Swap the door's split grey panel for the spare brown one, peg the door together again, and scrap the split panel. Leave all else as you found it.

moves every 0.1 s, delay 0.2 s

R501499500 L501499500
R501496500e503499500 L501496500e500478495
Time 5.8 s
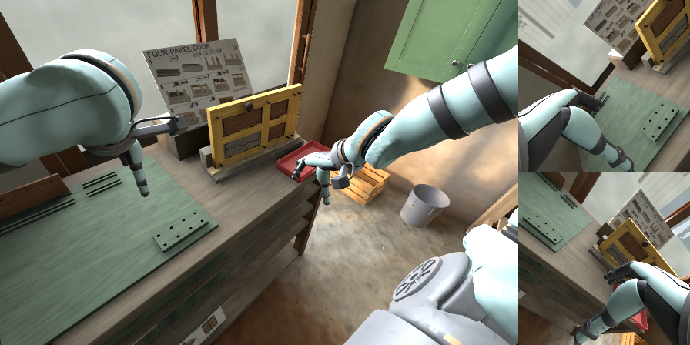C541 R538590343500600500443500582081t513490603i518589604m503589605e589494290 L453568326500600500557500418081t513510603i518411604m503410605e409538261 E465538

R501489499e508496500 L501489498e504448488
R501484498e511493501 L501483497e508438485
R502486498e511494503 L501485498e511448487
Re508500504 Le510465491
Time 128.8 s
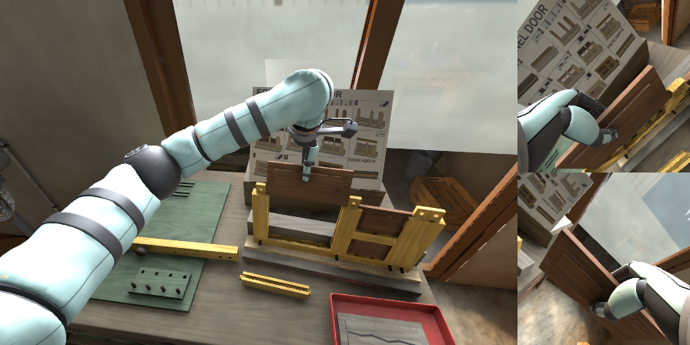C539 R646563303500600500525500597009t513526605i521547606m505548605e635535209 L530583350494595468476468408009t513473605i521451605m506452605e458559323 E514536

L496499488515500496500
L496500489514500497500
L497500491509500498500
L498500494505500499500
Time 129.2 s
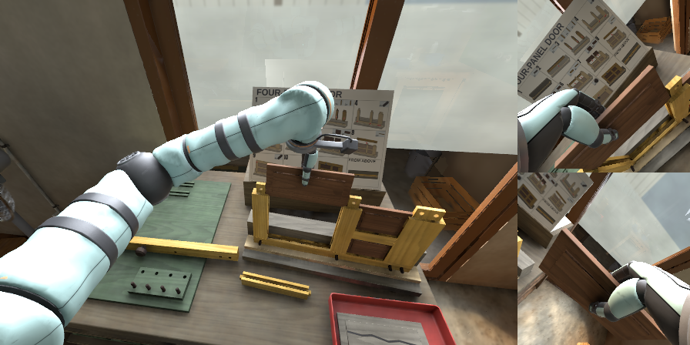C539 R646563303500600500525500597009t513526605i521547606m505548605e635535209 L529583348499599488475488404009t513473605i521452605m506452605e453562324 E514536

hold
hold
L498509499
L498521499
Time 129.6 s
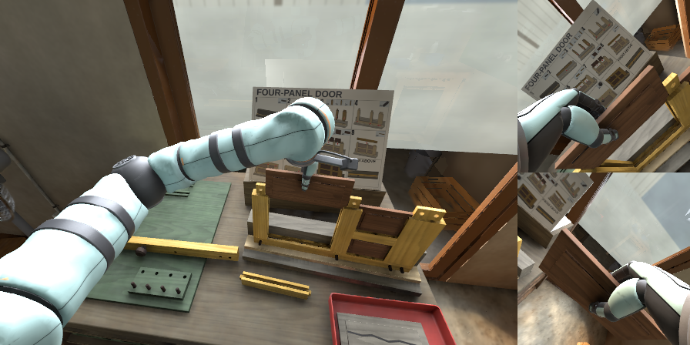C539 R646563303500600500525500597009t513526605i521547606m505548605e635535209 L529584346501600498475498403009t513473605i521452605m506452605e451564324 E514536

L498529499e499525495
L498533499
L499535499
L499535499500500500500
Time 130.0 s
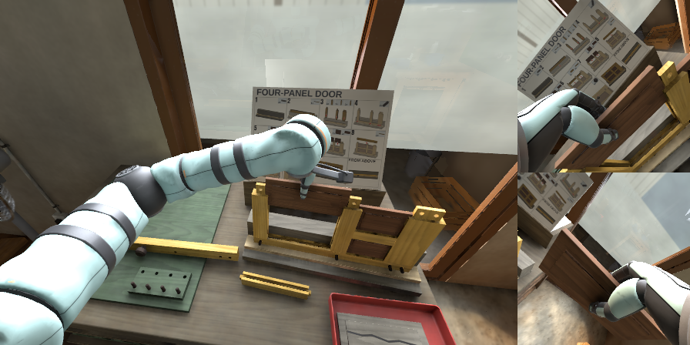C539 R646563303500600500525500597009t513526605i521547606m505548605e635535209 L529591346501600497475498403009t513473605i521452605m505452605e450570322 E514536

L499535499
L499534498
L498533498500500500500
L498530499
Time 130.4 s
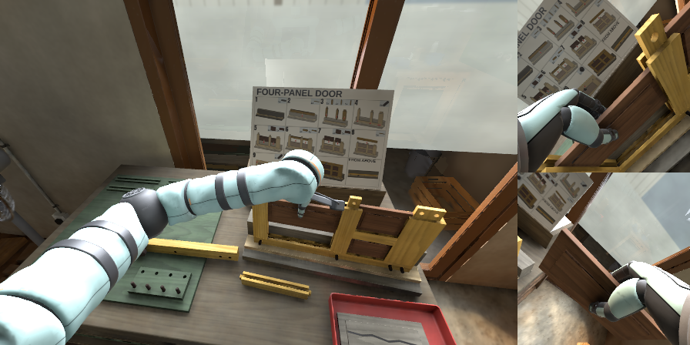C539 R646563303500600500525500597009t513526605i521547606m505548605e635535209 L529607346501600497475497403009t513473605i520452605m505452605e449581319 E514536

L498522499
L499514499
L499509499
L498507499
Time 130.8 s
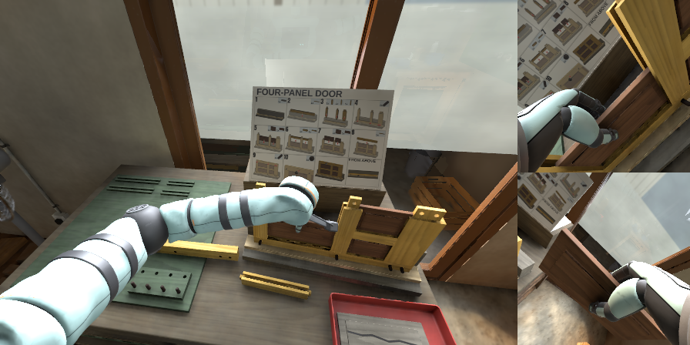C539 R646563303500600500525500597009t513526605i521547606m505548605e635535209 L529621346500600497475497403009t513473605i520452605m505452605e448587316 E514536

L498504499
hold
hold
Lt500493498i499503499m500503499
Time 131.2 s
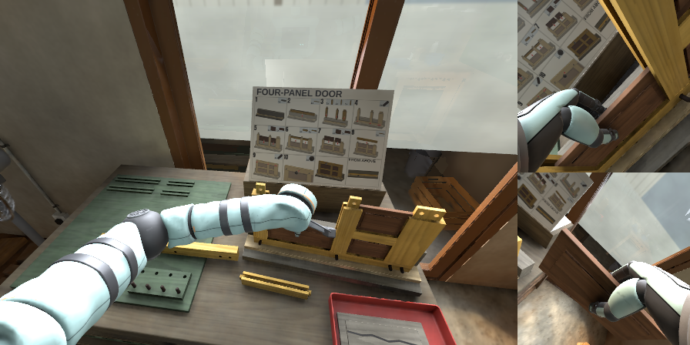C539 R646563303500600500525500597009t513526605i521547606m505548605e635535209 L529626346500600497475497403009t513473605i520452605m505452605e448589315 E514536

L499499499500500501500t500501500i500501500m500501500
Li500499500m500499500
L499497499500500499500t500501500i500498500m500498500
L499488499t500501500i500497500m500497500
L498478499t500502500i500497500m500497500
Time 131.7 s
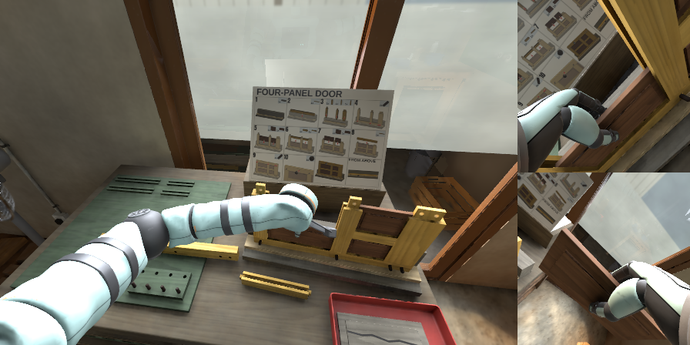C539 R646563303500600500525500597009t513526605i521547606m505548605e635535209 L529626346500600497475497403012t513475605i521451606m506451606e448589315 E514536

L496471496t500507500i500492500m500492500
L494468493t500511500i500487500m500487500
L489476484501499500500t500512500i500486500m500486500
L484487476t500508499
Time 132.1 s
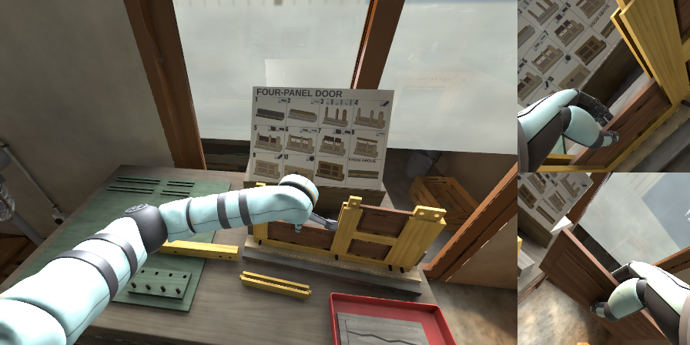C539 R646563303500600500525500597009t513526605i521547606m505548605e635535209 L528620345501600497475497403017t513477605i521447606m506448606e448586317 E514536

L479501469501500501500t500504499
L476514466501500501500
L478528467500499501500
L480538471500499501500
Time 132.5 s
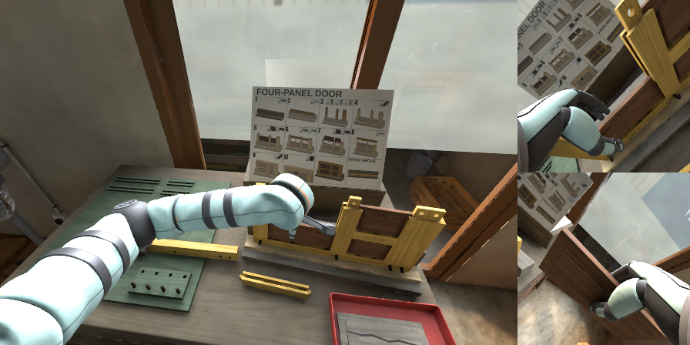C539 R646563303500600500525500597009t513526605i521547606m505548605e635535209 L522613336501600499476499403044t513489605i521433606m506433606e442585317 E514536

L484541476
L488540482500499500500
L492532489
L496522495500500500500i499500500
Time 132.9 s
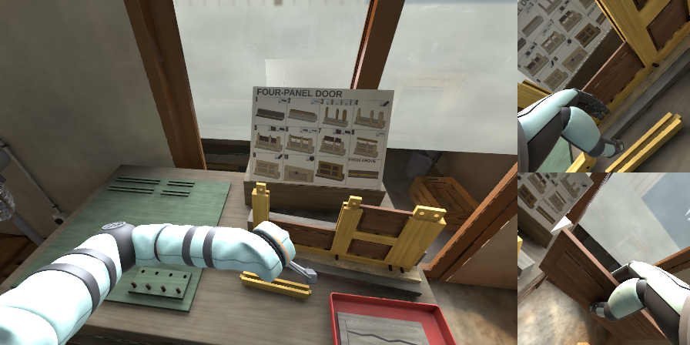C539 R646563303500600500525500597009t513526605i521547606m505548605e635535209 L514628324500600500476500403044t513489604i521432606m506432606e435595311 E514536

L498511498
hold
hold
hold
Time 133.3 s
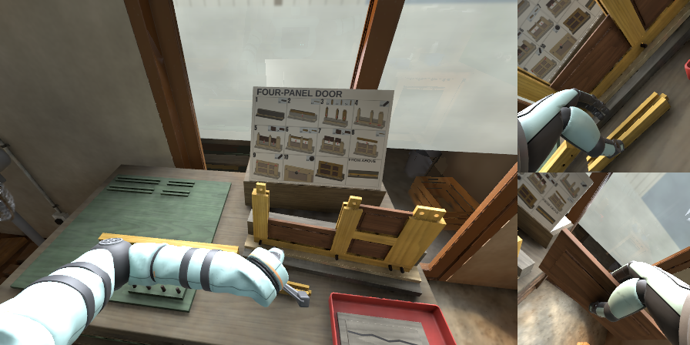C539 R646563303500600500525500597009t513526605i521547606m505548605e635536209 L512639321500600500477500403044t513489604i520432606m506432606e432600307 E514536

L499510500t500495500i500505500m500506500e499500500
L499522500e499502498
L498525500t500495500i500505500m500506500
L498522500501501500500t500496500i500506500m500506500
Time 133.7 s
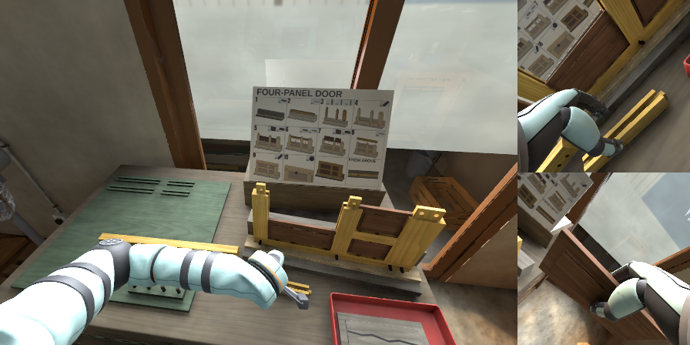C539 R646563303500600500525500597009t513526605i521547606m505548605e635536209 L512643321500600500477500403040t513487604i520435606m506435606e432600307 E514536

L499513500t500496500i500506500m500506500
L499503499t500496500i500506500m500506500
Lt500496500i500506500m500506500
Lt500496500i500506500m500506500
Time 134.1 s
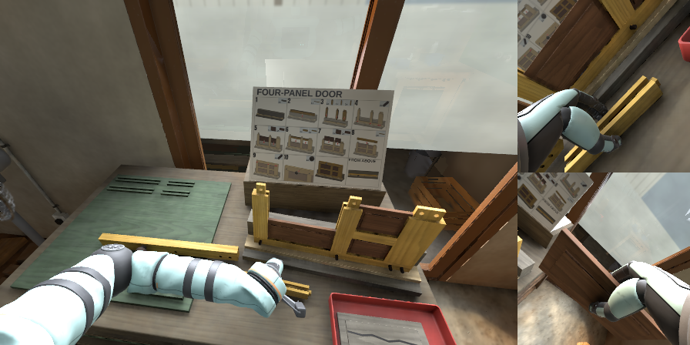C539 R646563303500600500525500597009t513526605i521547606m505548605e635536209 L512651321500600501476500403027t513482604i520442606m506443606e432602305 E514536

Lt500496500i500506499m500506499
Lt500501500i500507499m500501499
Lt500497499i500502499m500502499
Lt500490498i500503499m499504498
